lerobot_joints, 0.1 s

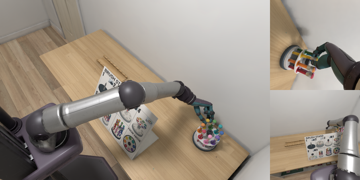R joints 29 72 29 59 69 -55 -136, 702 -342 971, -25 -79 -56, 96 -28 -4, 10, tips 15 35 125, 24 60 125, 6 60 125, -10 43 55, -22 41 51. Torso joints 780. Base. Camera 114 -480 1836, 39 48 -79, 78 -63 0
{"j1.pos": 29.1, "j2.pos": 72.1, "j3.pos": 29.0, "j4.pos": 59.5, "j5.pos": 69.4, "j6.pos": -55.5, "j7.pos": -135.6, "grip.pos": 11, "thumb_x.pos": 15.0, "thumb_y.pos": 34.9, "thumb_z.pos": 124.8, "index_x.pos": 23.5, "index_y.pos": 60.0, "index_z.pos": 125.3, "middle_x.pos": 6.0, "middle_y.pos": 60.0, "middle_z.pos": 125.3, "ring_x.pos": -10.1, "ring_y.pos": 43.4, "ring_z.pos": 55.5, "little_x.pos": -21.8, "little_y.pos": 41.5, "little_z.pos": 50.7, "t1.pos": 780.2, "forward.pos": 0.0, "left.pos": 0.0, "turn_left.pos": 0.0}

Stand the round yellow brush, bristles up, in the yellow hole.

{"j1.pos": 29.1, "j2.pos": 72.4, "j3.pos": 28.9, "j4.pos": 59.3, "j5.pos": 69.2, "j6.pos": -55.4, "j7.pos": -135.5, "grip.pos": 0, "thumb_x.pos": 17.7, "thumb_y.pos": 49.9, "thumb_z.pos": 119.7, "index_x.pos": 22.5, "index_y.pos": 53.0, "index_z.pos": 123.3, "middle_x.pos": 6.0, "middle_y.pos": 54.0, "middle_z.pos": 123.3, "ring_x.pos": -10.3, "ring_y.pos": 43.7, "ring_z.pos": 55.2, "little_x.pos": -21.1, "little_y.pos": 40.6, "little_z.pos": 51.4, "t1.pos": 780.1, "forward.pos": 0.0, "left.pos": 0.1, "turn_left.pos": 0.0}
